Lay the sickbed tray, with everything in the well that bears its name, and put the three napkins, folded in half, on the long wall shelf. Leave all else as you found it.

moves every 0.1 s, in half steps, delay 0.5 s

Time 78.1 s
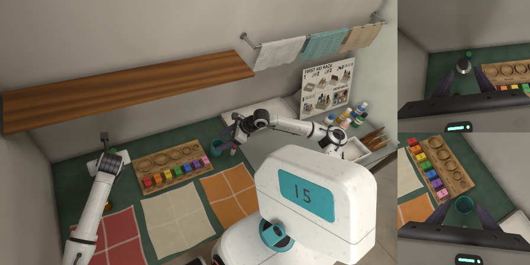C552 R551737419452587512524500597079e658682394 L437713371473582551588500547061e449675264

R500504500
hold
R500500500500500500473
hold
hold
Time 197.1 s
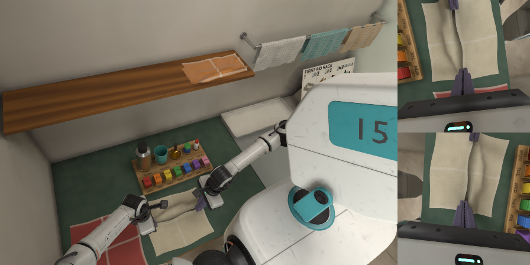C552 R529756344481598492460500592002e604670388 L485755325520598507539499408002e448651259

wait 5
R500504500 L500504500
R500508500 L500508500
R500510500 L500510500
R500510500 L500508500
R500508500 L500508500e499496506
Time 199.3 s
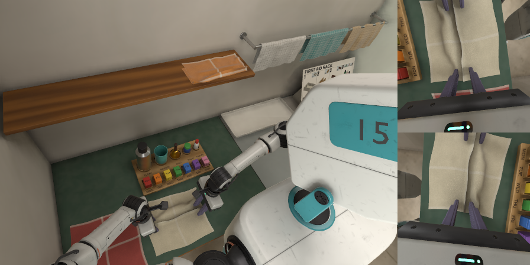C552 R529758343481598492460500592032e604671388 L485757325519598508539499408032e448651261

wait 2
R501506503501502498494 L500504500500500500495
hold
R502506501500500500500
hold
R501506503500500500494 L500502500500500500493
hold
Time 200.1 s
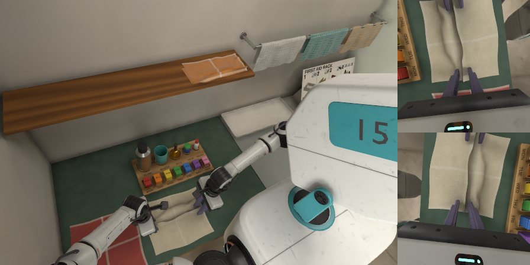C552 R529758343481598492460500592027e604671388 L485758325519598508539500408026e448651261

hold
hold
R501506503500500500494 L500502500500500500495
hold
hold
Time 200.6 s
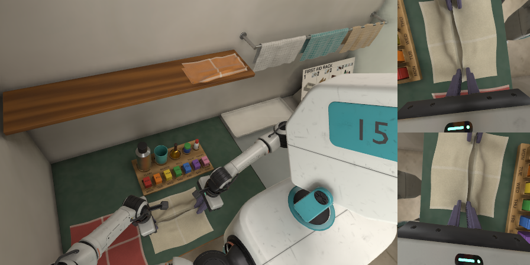C552 R529758343481598492460500592016e604671388 L485757325519598508539500408015e448651261

hold
R502506501501500498497 L500502500500500500497
R502506501501500498497
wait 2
R502504501500502500495 L500502500498500499495
hold
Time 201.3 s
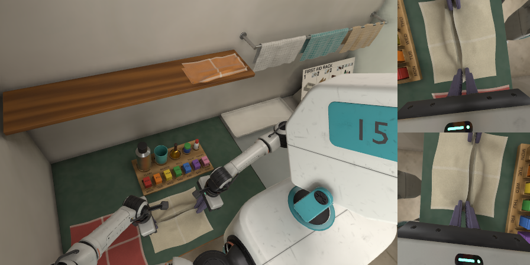C552 R529758343481598492460500592011e604671388 L485757325519598508539500408010e448651261

L498502499500500500500
hold
hold
L500500500
hold
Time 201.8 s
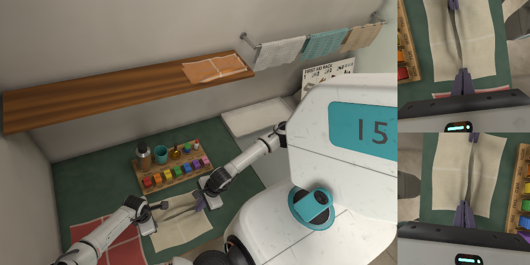C552 R529758344481598492461500592002e603671388 L485757325519598507539499408002e448651261

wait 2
R503500499 L500498500
R503498499 L500494500
R502494501 L500492500
R502492501 L498492499
R500492500 L498492499
R500492500 L500492500
R500492500 L499492502
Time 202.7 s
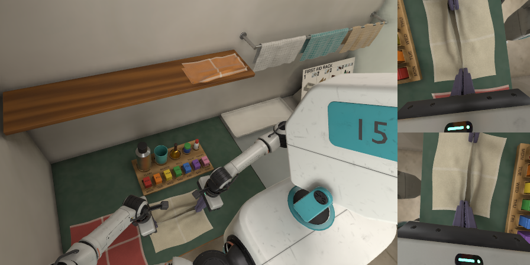C552 R529758343481598492461500592002e604671388 L486757325519598507539499408002e448651260

R500492500 L499492502
R500492500 L500492500
R499494502 L500492500
R499494502 L500492500
R500492500 L500494500
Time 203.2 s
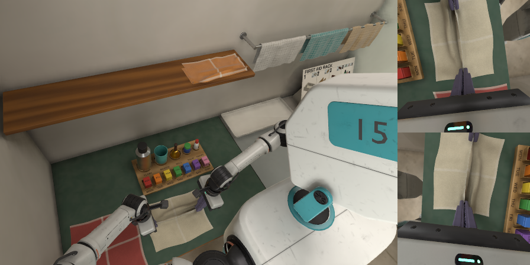C552 R529756344481598492461500592002e604670388 L485755325519598508539499408002e448650259

R501492498 L500494500
R502494501 L499494502
R502496501 L499496502
hold
hold
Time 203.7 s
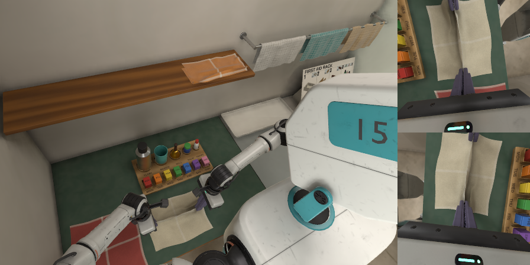C552 R529754344481598492461500592002e604669389 L485753325519598507539499408002e448649259

hold
R502494504e498488503 L502494501
R505486508 L504484505
R506476513 L507476511
R507470516 L508472514
R508468517 L508466517
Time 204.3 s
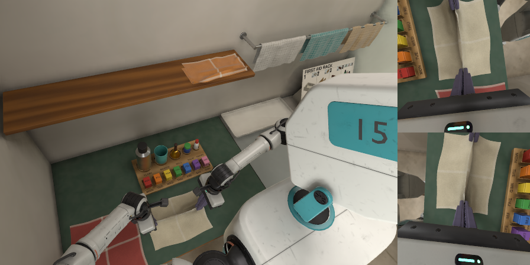C552 R529752344481598492461500592002e604668389 L485752325519598508539499408002e448649258

R508466517 L507464519
R508466517 L508466517
R508466517 L507466519
R510466518 L508466517
R508466517 L508466517
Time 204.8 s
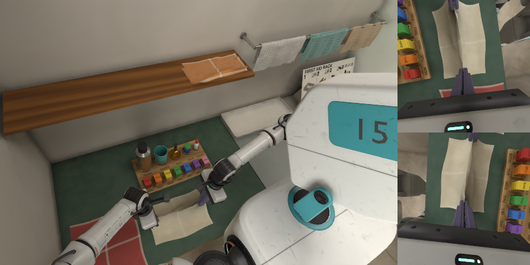C552 R531747347481598492461500592002e606664391 L487746327519598508539499408002e448648259

R508464517 L508464517
R508462517 L508462517
R509460520 L509458520
R507456523 L506456520502500501500e500482516
R504450524503498499500 L504450524503500502500e502474513
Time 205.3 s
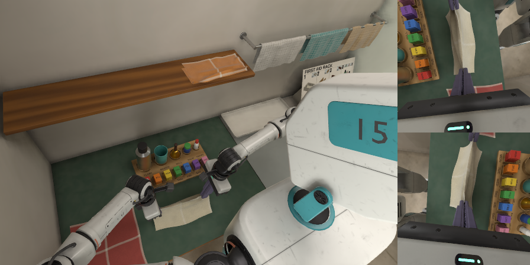C552 R533737351481598492461500592002e610658394 L489736332519598508539500408002e447645261

R504444524504498500500 L503446525503500502500e499480509
R500438526506500501500 L500440526504500500500e500482504
R497434528508500502500 L498434527506500501500
R496430530508500502500 L497430528507500504500
R494428529508500502500 L494428529507500504500
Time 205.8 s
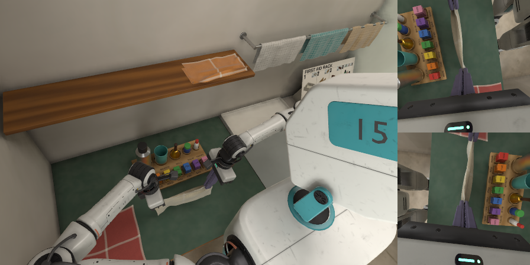C552 R535725357481598492461499592002e615652397 L491724338518598509539501408002e447642265

R493426531508500502500 L493426531508498502500
R493426531508498502500 L492428528510498503500
R495428532510498503500 L492426528509500505500
R496428530510500503500 L494424529509500505500e504470512
R493426531510500504500 L494426529510500504500e505470510
